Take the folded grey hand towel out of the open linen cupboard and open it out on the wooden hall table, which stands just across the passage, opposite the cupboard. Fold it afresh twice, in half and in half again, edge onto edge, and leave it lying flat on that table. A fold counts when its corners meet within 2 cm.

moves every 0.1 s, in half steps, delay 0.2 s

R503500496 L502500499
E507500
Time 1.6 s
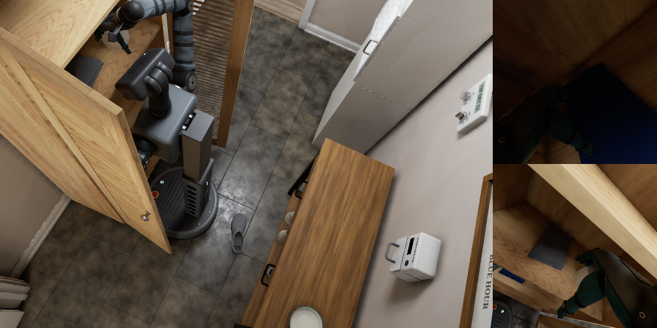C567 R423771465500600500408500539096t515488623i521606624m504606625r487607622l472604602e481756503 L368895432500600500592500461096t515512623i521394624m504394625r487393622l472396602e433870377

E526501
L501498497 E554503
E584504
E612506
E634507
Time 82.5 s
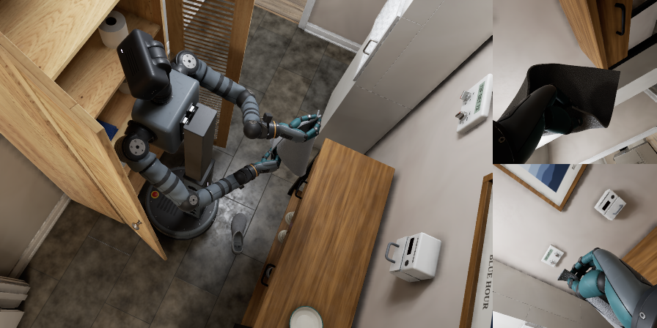C567 R601767404574494567567507426003t518542623i521560625m504559624r488556622l472558609e544808444 L583856411529513595404500530001t515464625i520448626m504448627r488453622l472451609e495819341

hold
hold
hold
hold
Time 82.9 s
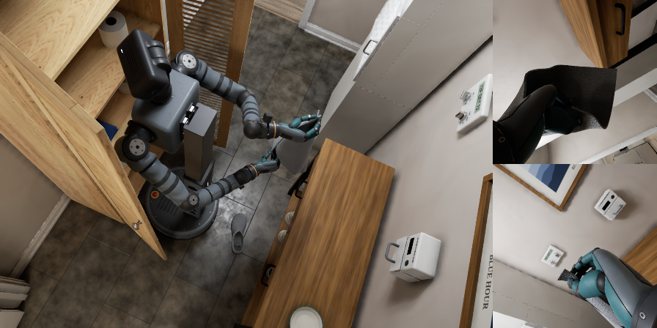C567 R601767404574494567567507426003t518542623i521560625m504559624r488556622l472558609e544808444 L583856411529513595404500530001t515464625i520448626m504448627r488453622l472451609e495819341

hold
hold
hold
hold
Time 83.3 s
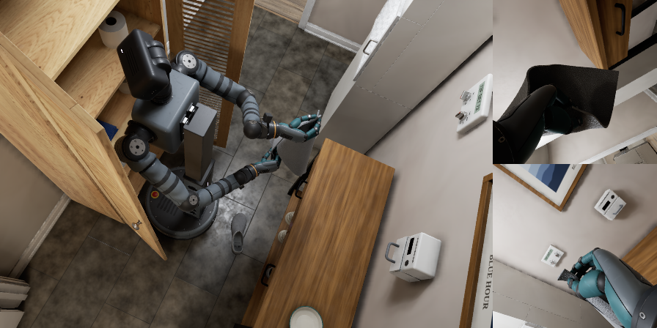C567 R601767404574494567567507426003t518542623i521560625m504559624r488556622l472558609e544808444 L583856411529513595404500530001t515464625i520448626m504448627r488453622l472451609e495819341

hold
hold
hold
hold
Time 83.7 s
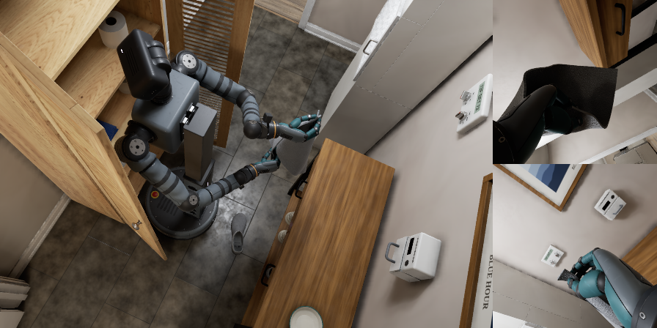C567 R601767404574494567567507426003t518542623i521560625m504559624r488556622l472558609e544808444 L583856411529513595404500530001t515464625i520448626m504448627r488453622l472451609e495819341

hold
hold
hold
hold
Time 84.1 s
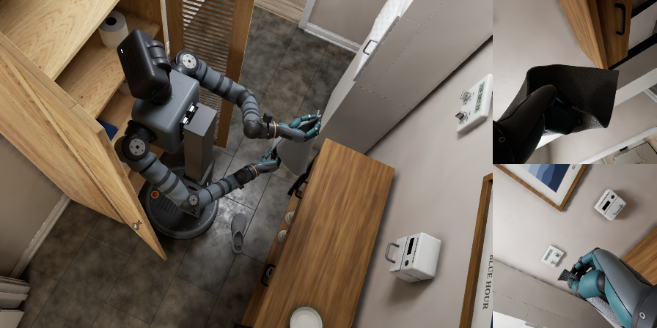C567 R601767404574494567567507426003t518542623i521560625m504559624r488556622l472558609e544808444 L583856411529513595404500530001t515464625i520448626m504448627r488453622l472451609e495819341

hold
hold
hold
hold
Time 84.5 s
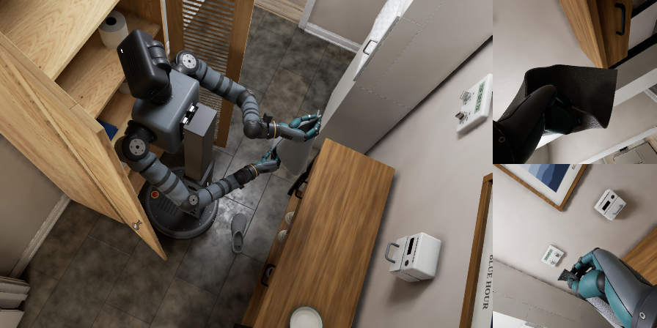C567 R601767404574494567567507426003t518542623i521560625m504559624r488556622l472558609e544808444 L583856411529513595404500530001t515464625i520448626m504448627r488453622l472451609e495819341

hold
hold
hold
hold
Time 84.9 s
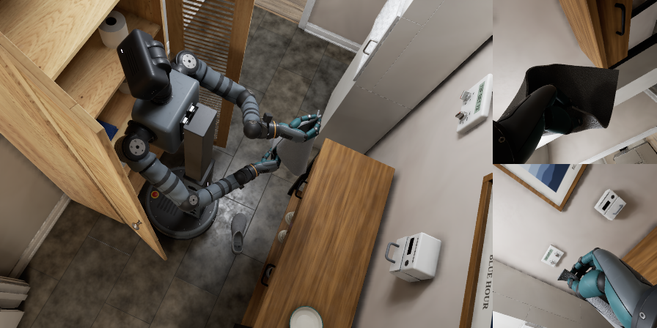C567 R601767404574494567567507426003t518542623i521560625m504559624r488556622l472558609e544808444 L583856411529513595404500530001t515464625i520448626m504448627r488453622l472451609e495819341

hold
hold
hold
hold
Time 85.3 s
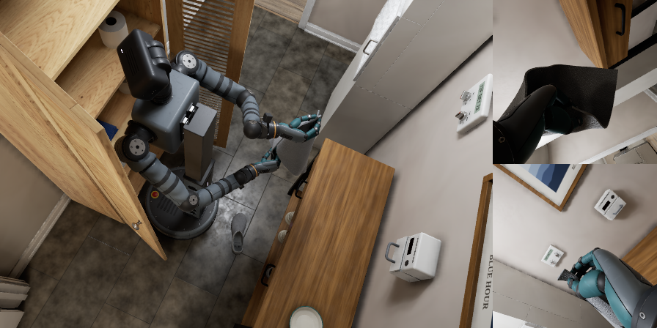C567 R601767404574494567567507426003t518542623i521560625m504559624r488556622l472558609e544808444 L583856411529513595404500530001t515464625i520448626m504448627r488453622l472451609e495819341

hold
hold
hold
hold
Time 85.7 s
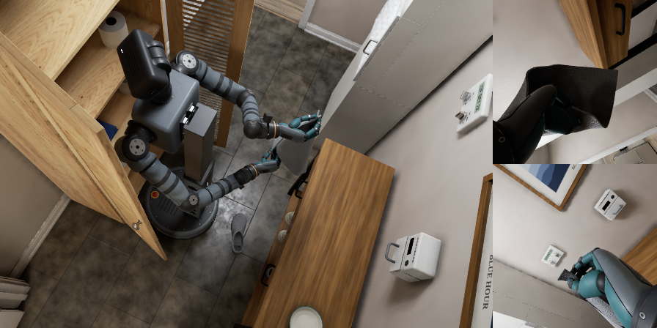C567 R601767404574494567567507426003t518542623i521560625m504559624r488556622l472558609e544808444 L583856411529513595404500530001t515464625i520448626m504448627r488453622l472451609e495819341

R500500504499506497500 L500486470492506488500
R502502510498510495500 L504474439487512475500
R502502510497508497500 L503474441489512476500
R502500505497506497500 L501478457491510481500
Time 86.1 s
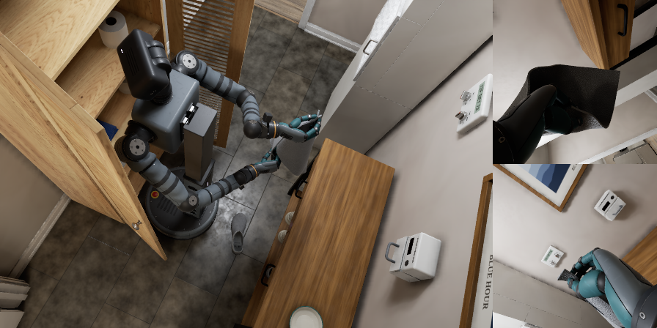C567 R601767405576494565565506424003t518542623i521560625m504559624r488556622l472558609e544809447 L584854406533515593406507533001t515464625i520448626m504448627r488453622l472451609e492820338

R502502505497506497500 L501482466494508482500
R502502505497506497500 L503484467494508482500
R502500505498506499500 L505484467493510482500
R502500505498506499500 L504482469494512482500
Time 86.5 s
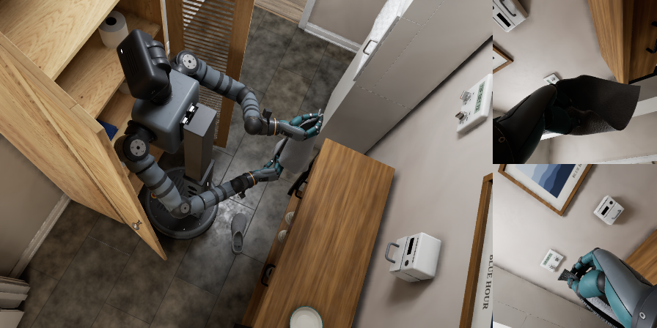C567 R603768406579493561561503421003t518542623i521560625m504559624r488556622l472558609e544811451 L585850396542515589411523538001t514464625i520448626m504448627r488453622l472451609e488821335

R501502507496506498500 L503482471494512482500
R502504505496508498500 L505484472494512482500
R502502505498508499500 L505484472494512482500
R502502505499506497500 L505482474494512482500
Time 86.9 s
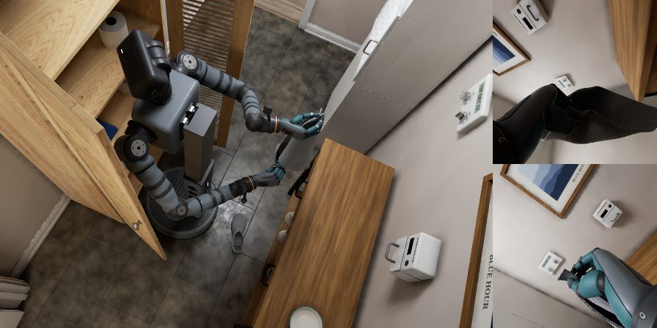C567 R604769407582494557557501418003t518542623i521560625m504559624r488556622l472558609e544812454 L587846389552513584418537544001t514463625i520448626m504447627r488453622l473451609e485823334

R502502505499506497500 L505482474494514482500
R502502505498506499500 L506482474494514482500
R502502505496506498500 L506482476494514482500
R503502503496506498500 L504480476492514484500
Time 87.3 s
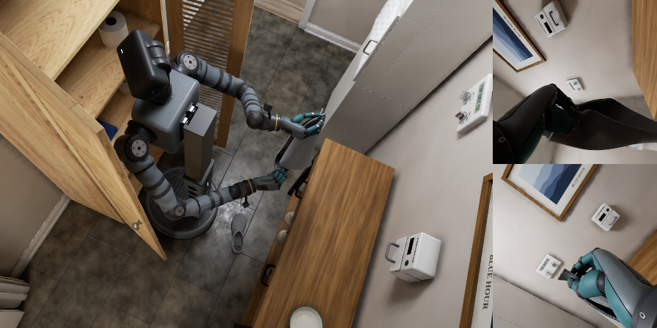C567 R605769408585494553553499415003t518542622i521560625m504559624r488556622l472558609e543812457 L590842382563509577430551551001t514463625i520448626m504447627r488453622l473451609e484825335

R505502504498508499500 L504480476491516485500
R505502504498508499500 L504480476494516484500
R503504503498506499500 L503480477493514486500
R505504504498506499500 L503478477490514487500
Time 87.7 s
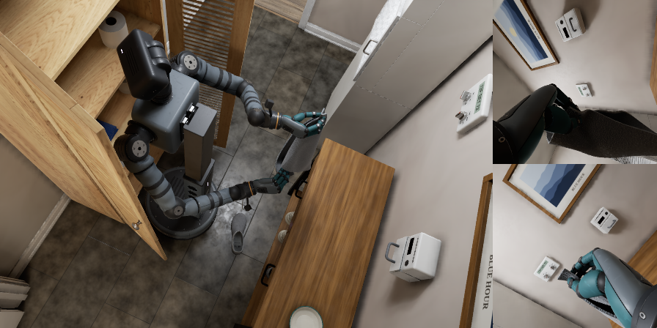C567 R607770408587494548548497412003t518542622i521560625m504559624r488556622l472558609e543813461 L591838377571506570441560554001t514463625i520448626m504447627r488453622l473451609e483827336

R505504504498508499500 L501478477490516487500
R505502504498508499500 L502478479489516489500
R504502506498508499500 L503476477490514492500
R505504504500508500500 L503476477490514494500
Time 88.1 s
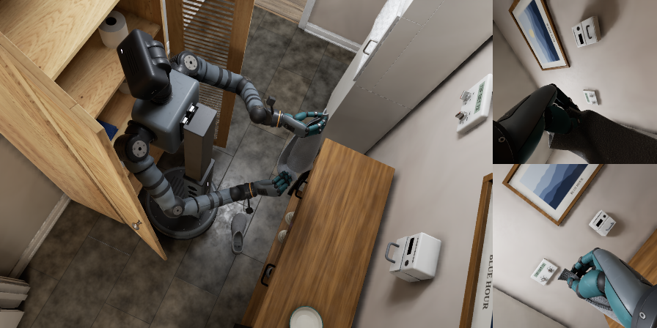C567 R609771409590495543543495410002t518542622i521560625m504559624r488556622l472558609e542814464 L593833370580504560455570555001t514463625i520448626m504447627r488453622l473451609e483828337

R507506503500508500500 L504474476488516493500
R507506503499508502500e500492520 L506472476486516492500
R513508505499510502500e502486527 L509462469483520493500e508492497
R517508505499512502500i500491497e502484531 L509454463481522494500
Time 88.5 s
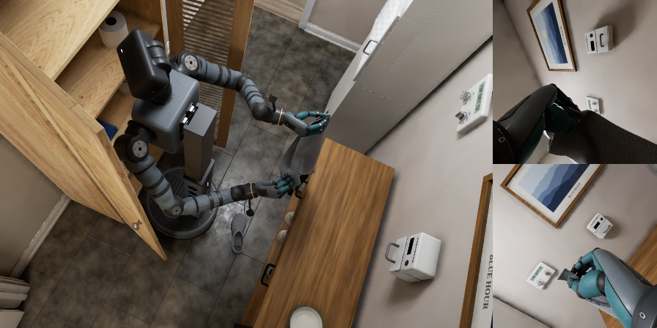C567 R610772409592495538538495408002t518542622i521560625m504559624r488556622l472558609e542813469 L594828365586504551464576554001t514463625i520448626m504447627r488453622l472451609e482828337

R509506504500508500500 L505468474486514496500
R499502502500504500500 L499490491494506498500
hold
hold
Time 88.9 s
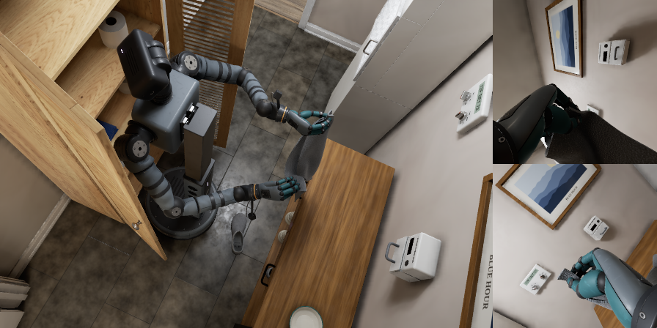C567 R614774410595496532532495405002t518543622i521560625m504560624r488556622l472558609e542811473 L597822359591507540473583548000t514463625i520448626m504447627r488453622l473451609e483827336

hold
hold
R498498499
R496498498
